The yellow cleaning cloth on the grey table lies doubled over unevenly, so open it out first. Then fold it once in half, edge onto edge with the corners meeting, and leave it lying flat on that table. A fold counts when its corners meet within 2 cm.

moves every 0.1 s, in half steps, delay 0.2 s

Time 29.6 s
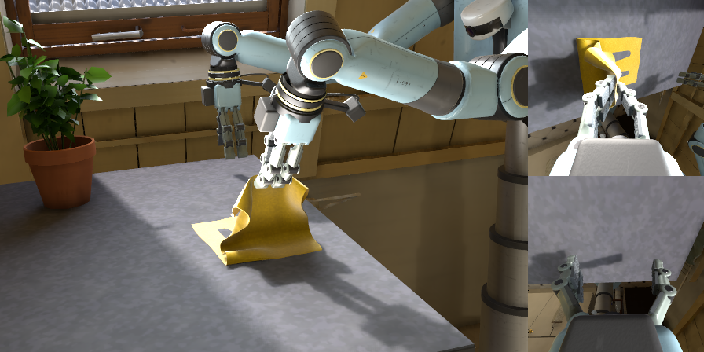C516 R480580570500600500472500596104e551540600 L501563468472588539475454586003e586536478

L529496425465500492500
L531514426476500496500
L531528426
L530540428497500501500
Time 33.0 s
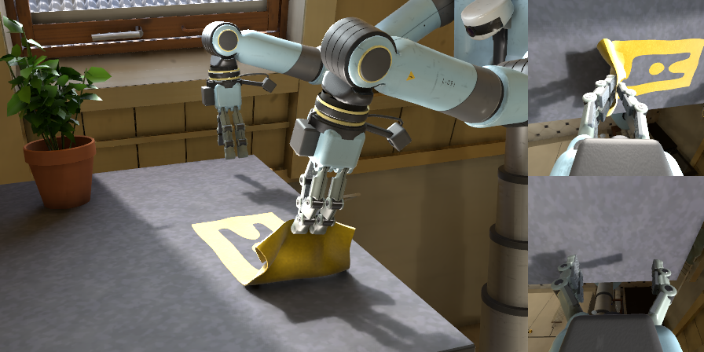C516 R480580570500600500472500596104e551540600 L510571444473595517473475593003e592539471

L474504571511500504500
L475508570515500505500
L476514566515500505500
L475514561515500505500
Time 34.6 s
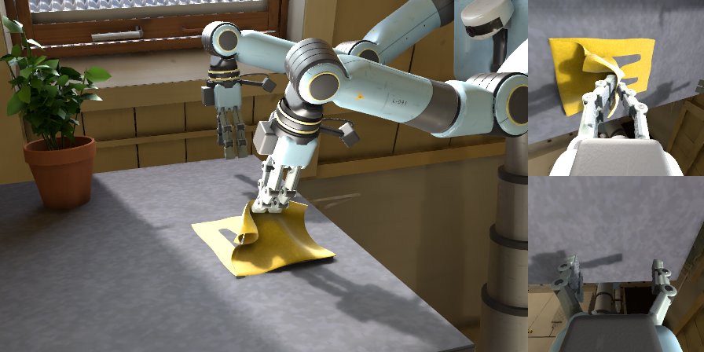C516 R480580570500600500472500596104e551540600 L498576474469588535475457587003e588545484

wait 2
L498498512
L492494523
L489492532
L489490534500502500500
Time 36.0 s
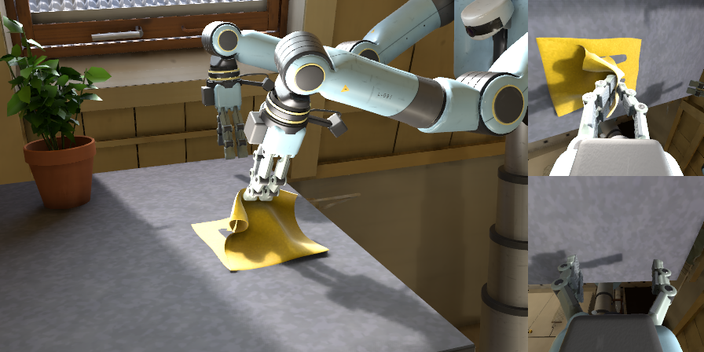C516 R480580570500600500472500596104e551540600 L495574483469588536475456586003e585545489

hold
L501500498
L502510494504500501500
L503520491506500500500
L508526484510500501500
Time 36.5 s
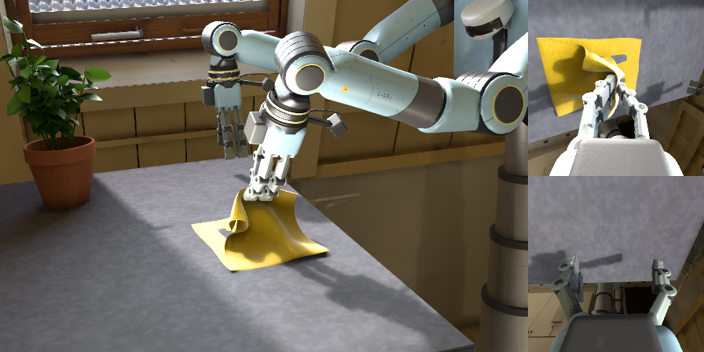C516 R480580570500600500472500596104e551540600 L495574483469588536475456586003e586545488

L510526478514502503500
L511528472516502503500
L513526467515502501500
L513524468512500502500
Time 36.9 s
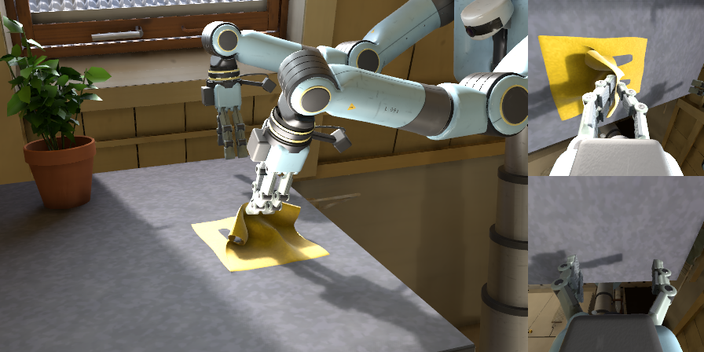C516 R480580570500600500472500596104e551540600 L497580479469584544477448582003e587544484

L512520470510500501500
L510516476508500501500
L509510480
L506506489502500501500
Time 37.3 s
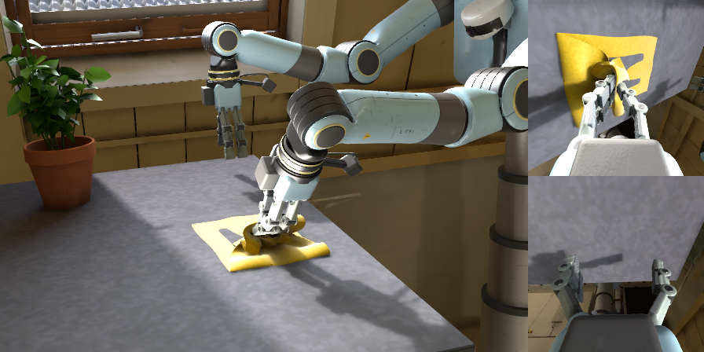C516 R480580570500600500472500596104e551540600 L499585472468580551478441578003e588540479

hold
hold
hold
hold
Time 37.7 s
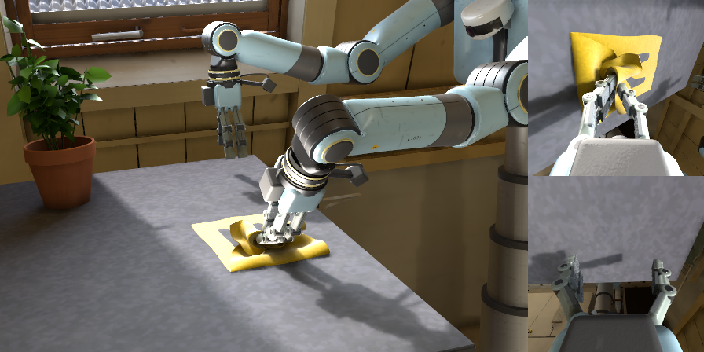C516 R480580570500600500472500596104e551540600 L500586470468579553478440577003e588540478

hold
L506494487492500497500
L511490472485500495500
L516490459479500495500
L520490454479502495500
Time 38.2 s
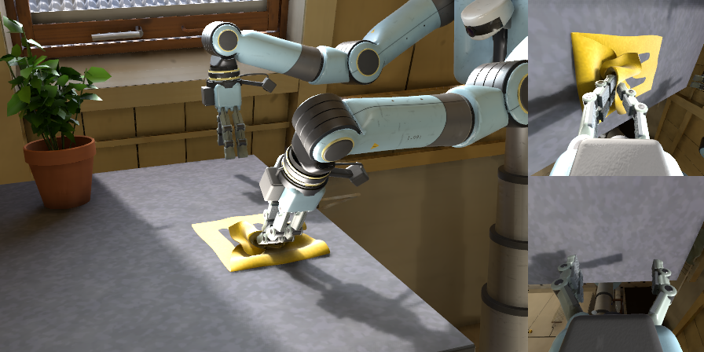C516 R480580570500600500472500596104e551540600 L500585468469581550477443579003e589540477

L520494454485500495500
L517496455491500497500
L515500461494500498500
L512500470496500499500
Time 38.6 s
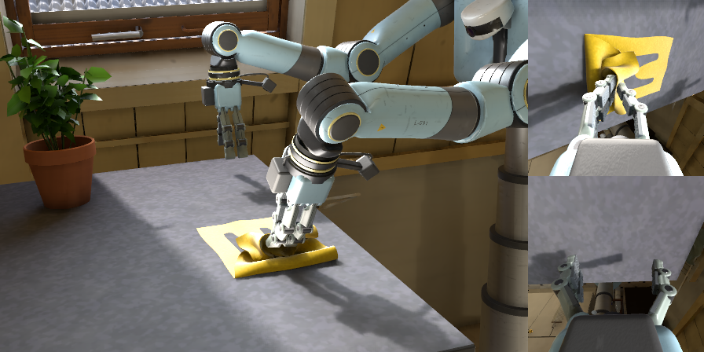C516 R480580570500600500472500596104e551540600 L504584459472588539475454585003e590539475

L507500485
hold
hold
hold
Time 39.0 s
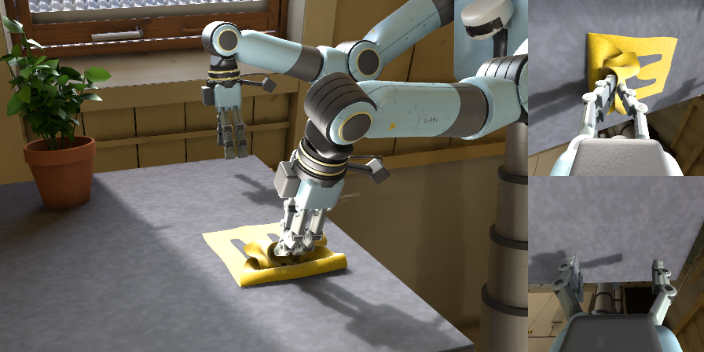C516 R480580570500600500472500596104e551540600 L506584454473589537475456586003e590537473

hold
L502488501491500497500
L501478503483502494500
L500468506475502494500
L497466508471502492500
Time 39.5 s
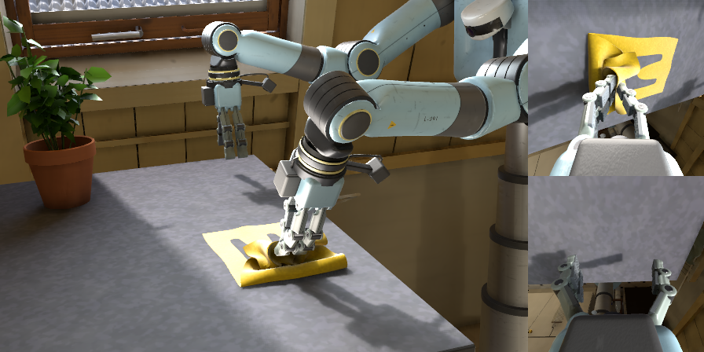C516 R480580570500600500472500596104e551540600 L506584453473590535475458587003e590538473

L498464506470504490500
L498462506468504489500
L499466508465502490500
L498472512465502490500
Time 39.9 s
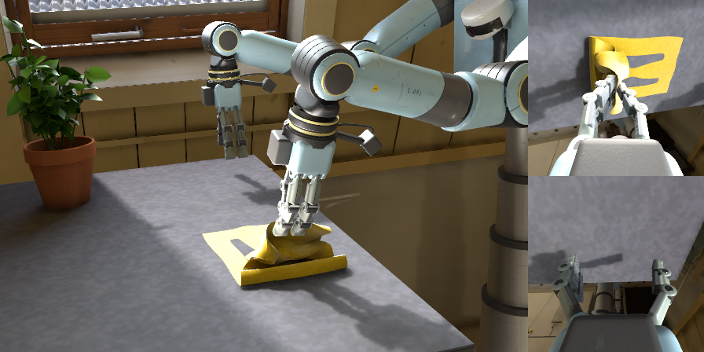C516 R480580570500600500472500596104e551540600 L506576454480597514475481595003e587540480

L497478514467502491500
L496480513465502490500
L497484514465502490500
L497484514465502490500
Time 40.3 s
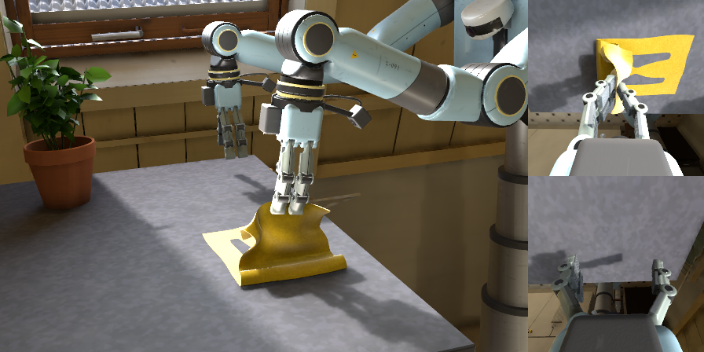C516 R480580570500600500472500596104e551540600 L505570457486598490476506597003e583542489

L497484514465502490500
L498484512465500490500
L498484512466502493500
L498486512470502494500
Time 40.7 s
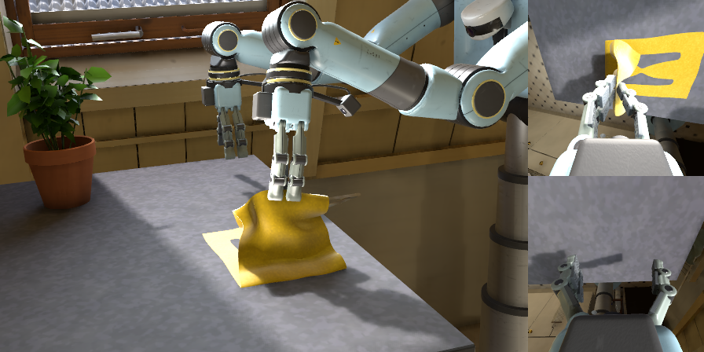C516 R480580570500600500472500596104e551540600 L505567459492594466478532592003e580543500

L499488510477502494500
L498492506483500494500
L499496504489500496500
hold
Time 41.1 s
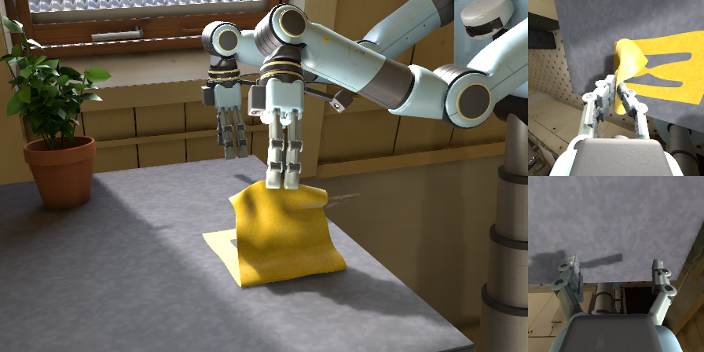C516 R480580570500600500472500596104e551540600 L504564461495586449481550585003e579544507

hold
hold
hold
hold
hold
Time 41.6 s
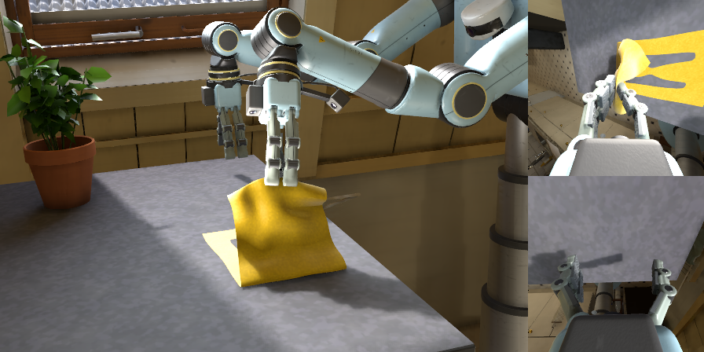C516 R480580570500600500472500596104e551540600 L504564461496584446481553583003e579544508

L501500503509500503500
L500504506517498506500
L497506509525498506500
L496508511529498508500
L497508509533498509500
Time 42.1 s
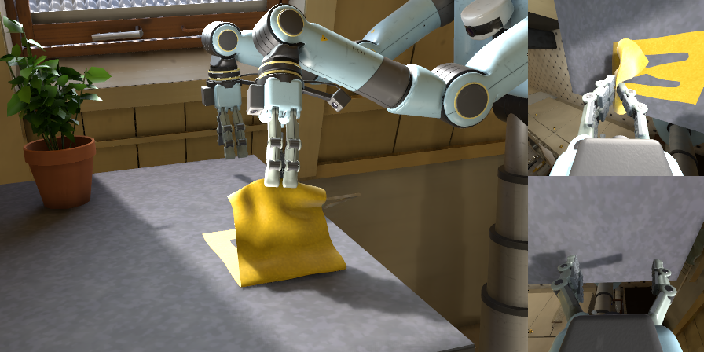C516 R480580570500600500472500596104e551540600 L504565463494589455479543588003e579544505

L496510511535498510500
L496510511537498508500
L496510511537498508500
L496512511537500510500
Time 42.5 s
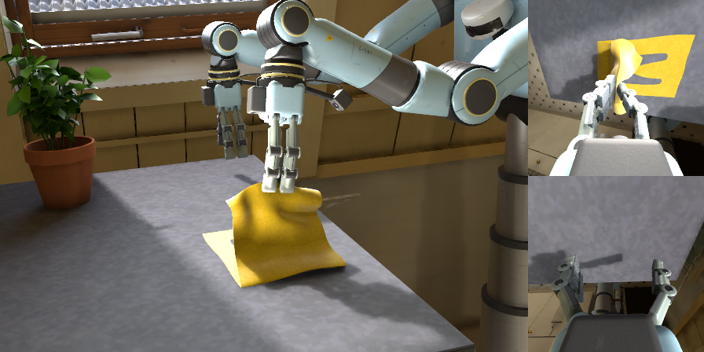C516 R480580570500600500472500596104e551540600 L503567465489596475476522595003e580542500

L496514511536500512500
L498516512535500510500
L496516511535498510500
L496514511533498509500
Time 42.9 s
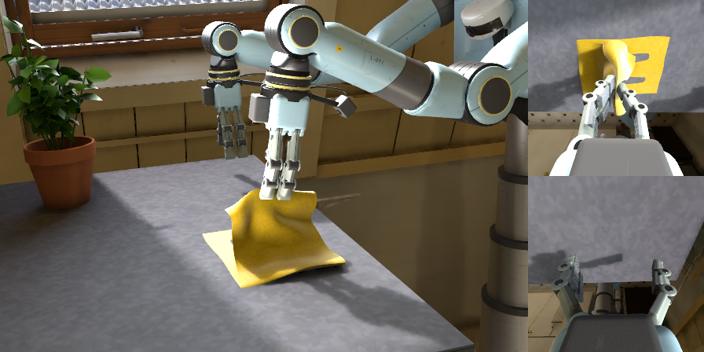C516 R480580570500600500472500596104e551540600 L502570468483598503475492597003e582541490

L497512509531500508500
L497510508525500508500
L497508508519500506500
L501504504511500504500
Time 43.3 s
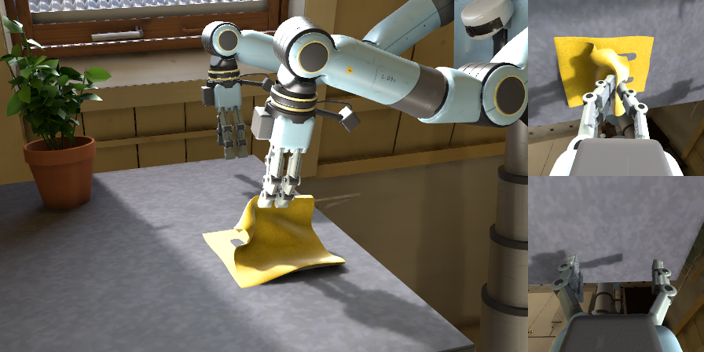C516 R480580570500600500472500596104e551540600 L501573470477594524476470592003e585541485

hold
hold
hold
hold
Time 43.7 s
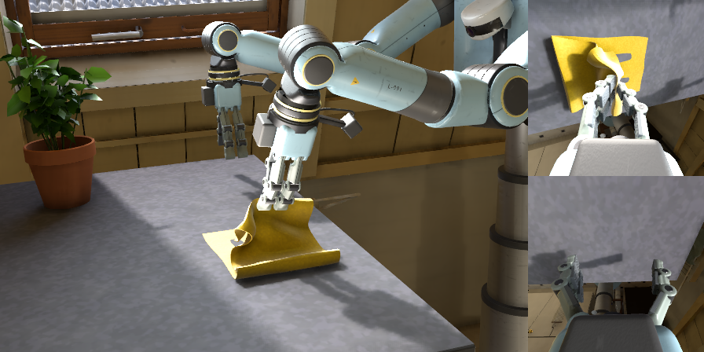C516 R480580570500600500472500596104e551540600 L501574470476593529476465591003e586541483

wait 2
L501496498491500497500
L501494496479500493500
L501492496471500492500
L503494497467502491500
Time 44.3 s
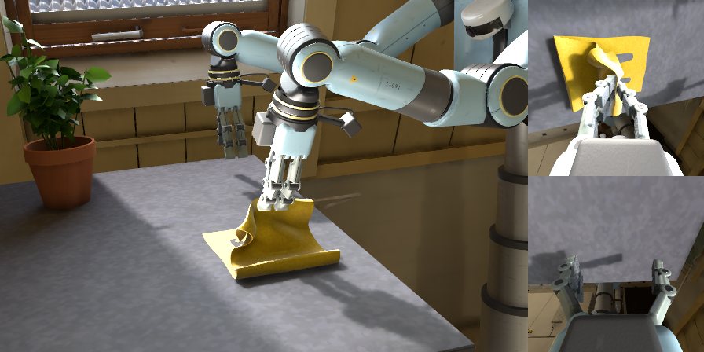C516 R480580569500600500472500596104e551540600 L501573470478595522475472593003e585541485

L504494495465502490500
L502492494465500490500
L504492495465500490500
L504492495463502490500
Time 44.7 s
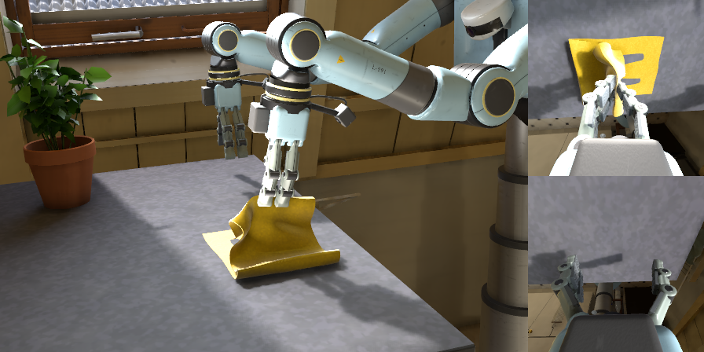C516 R480580570500600500472500596104e551540600 L501572468484599499475497597003e582542492

L503498499463502490500
L498502506463500490500
L496508513463500490500
L496512518465500490500
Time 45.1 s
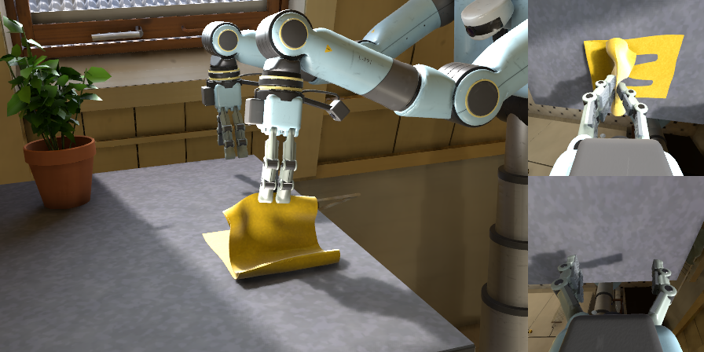C516 R480580570500600500472500596104e551540600 L501571468490596474477523594003e580543502

L496514518465500490500
L496512518467500491500
L497510516473500493500
L497508514479500495500
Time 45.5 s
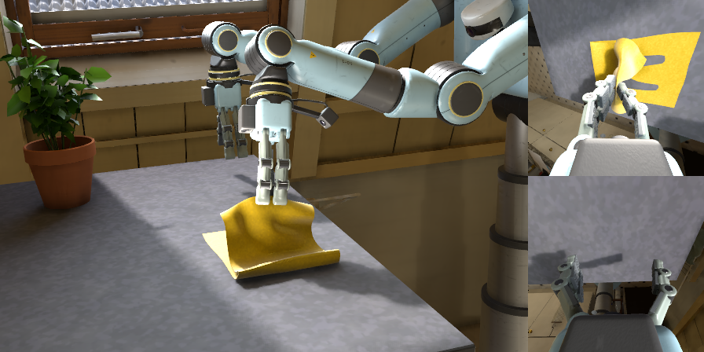C516 R480580570500600500472500596104e551540600 L500574471496588453479545587003e579544510

L497504508486500497500
hold
hold
hold
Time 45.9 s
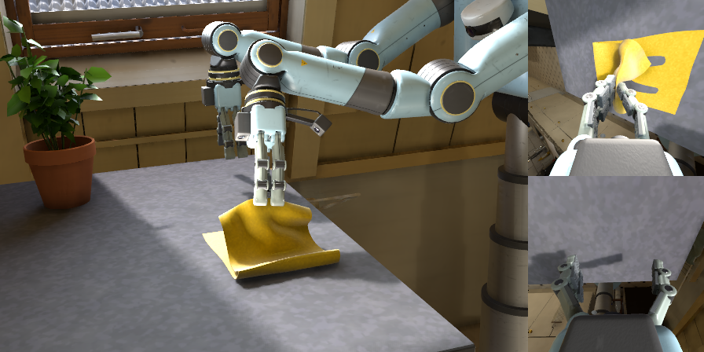C516 R480580570500600500472500596104e551540600 L499575473498581442480557580003e578544517

hold
hold
hold
hold
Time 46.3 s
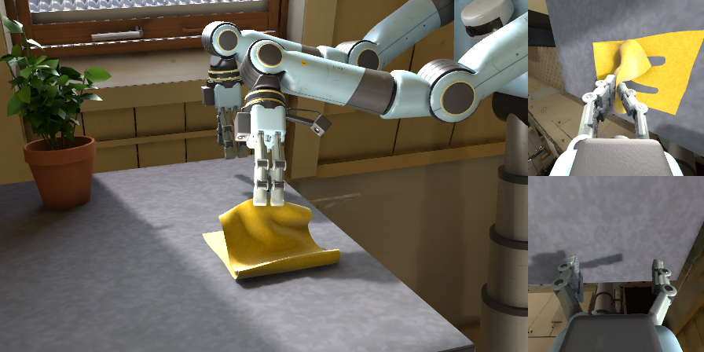C516 R480580570500600500472500596104e551540600 L499575473498581442480557580003e578544516

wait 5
R503498499498500499500
R503496492492498497500
R506494483485498495500
R509490473477496492500
R511486468472496490500
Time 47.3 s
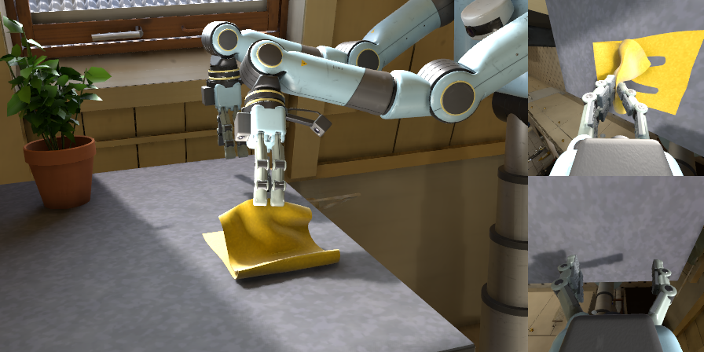C516 R480580569501600498472502596104e551540600 L499575473498582442480556580003e578544516

R512484464468494489500
R513484462464494488500
R513484460462494487500
R513482462464494488500
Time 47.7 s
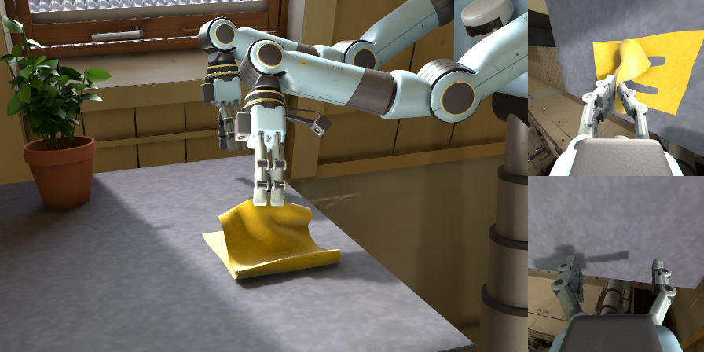C516 R482577562508597479470522593104e550540603 L499575473498582442480556580003e578544516

R512484464468494487500
R510486470472496489500
R508488477477498492500
R507492485485498495500
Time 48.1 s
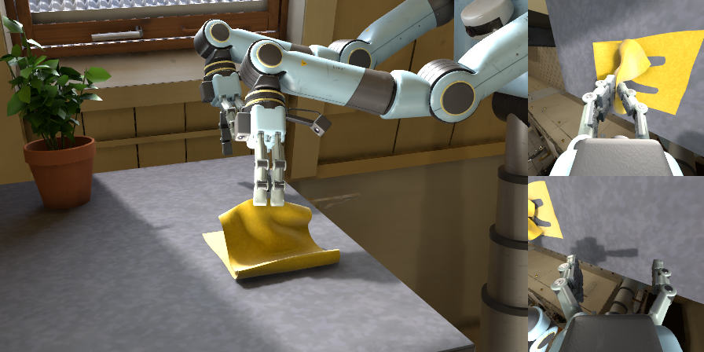C516 R485574553519587454469550581104e548539606 L499575473498581442480556580003e578544516

R504496493492498497500
hold
R500498500
hold
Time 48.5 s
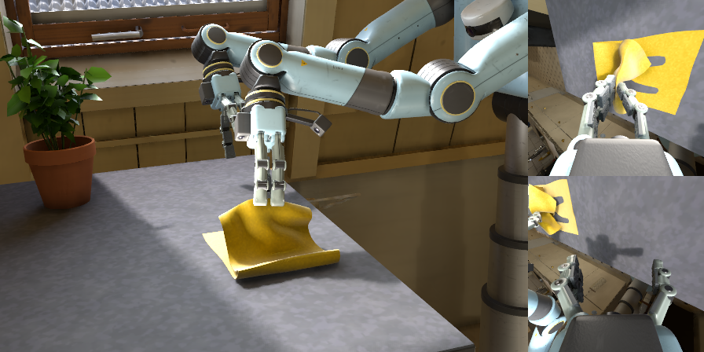C516 R486573551522582447470558576104e547539607 L499575473498581442480557580003e578544516

L502500501502500501500
L503504499509500503500
L503508497520502504500
L504510495529502508500
L504512493535500510500
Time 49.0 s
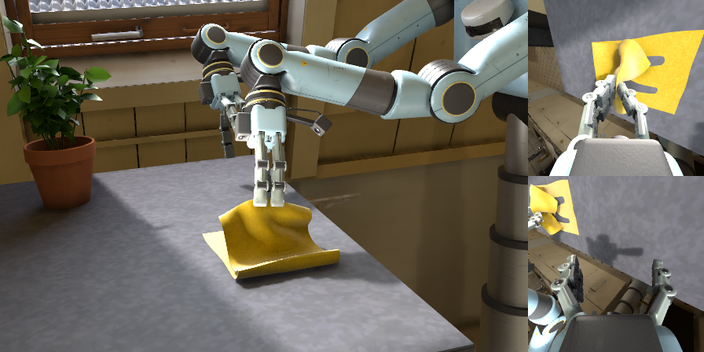C516 R486572551522582446470558576104e547539607 L499576473497584446479552583003e579545514

L504516489537500510500
L506520483535500510500
L508518482531500508500
L507514485523500506500
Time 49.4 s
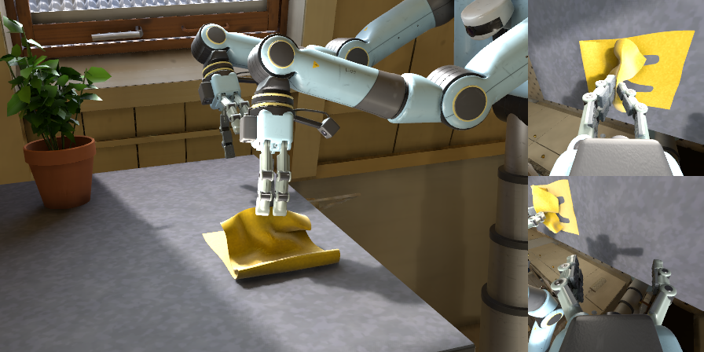C516 R486572551522582446470558576104e547539607 L500578472492593465478533592003e580546508

L505506491514500503500
L501500496506500502500
hold
hold
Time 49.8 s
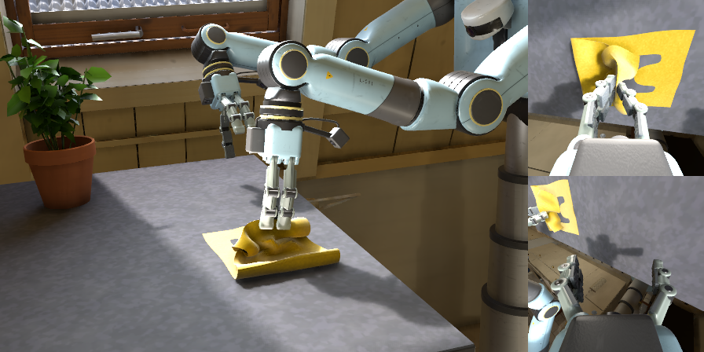C516 R486572551522582447470558576104e547539607 L501582469488598482477515596003e582546499

L502500501
hold
hold
hold
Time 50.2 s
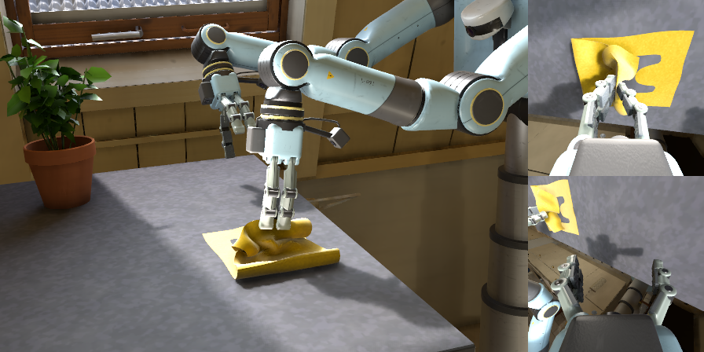C516 R486572551522582447470558576104e547539607 L501582469488598482477515596003e583547499

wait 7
L501486496510500501500
L503474491521500505500
L505466485531500508500
L508464484535500508500
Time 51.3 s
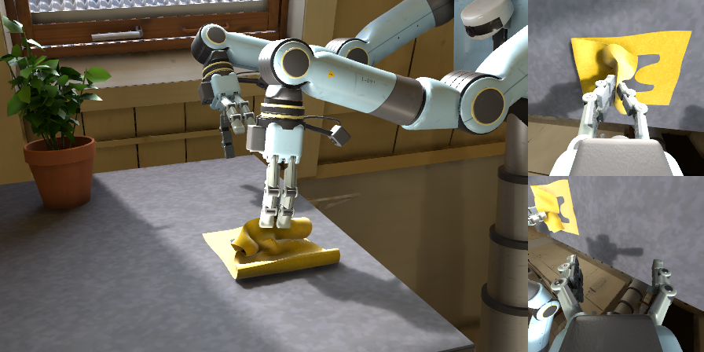C516 R486572551522582446470558576104e547539607 L501579468486598489476508597003e582545496

L506458483537500508500
L506462483539500511500
L506476489539500511500
L504492495539500511500
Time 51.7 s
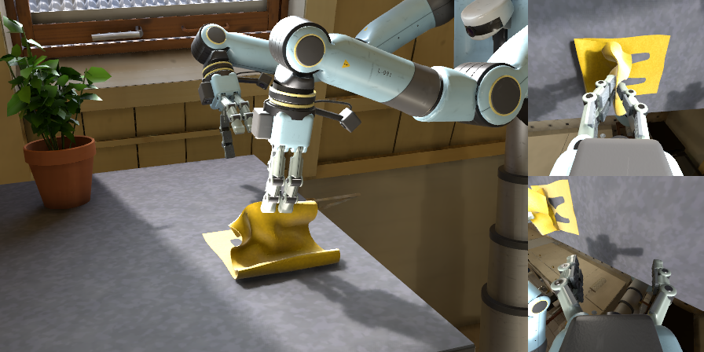C516 R486572551522582446470558576104e547539607 L502571464480597514477481595003e584540485

L500504500537500510500
L499508502537500510500
L499512502537500510500
L502512501536500512500
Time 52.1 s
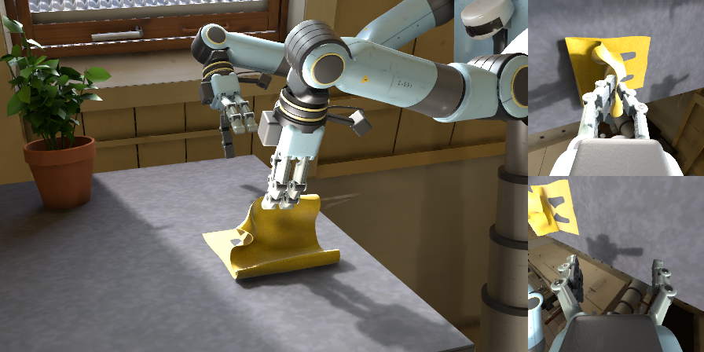C516 R486572551522582446470558576104e547539607 L502572464474588540479455587003e587537477

L501512503535500514500
L500510500532498513500
L499508502528498510500
L501508503523500508500
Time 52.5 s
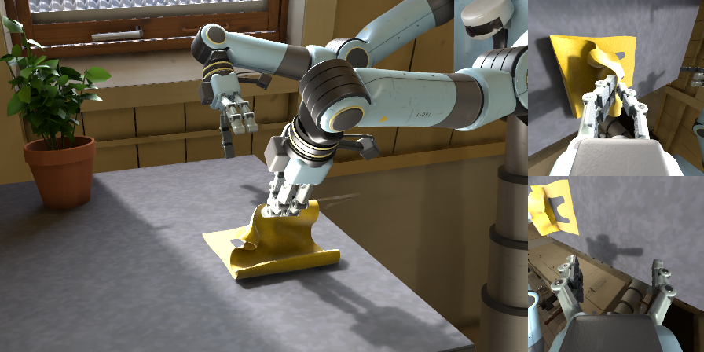C516 R486572551522582447470558576104e547539607 L502574465467573560484433572003e589534472

L501504503513500504500
hold
hold
hold
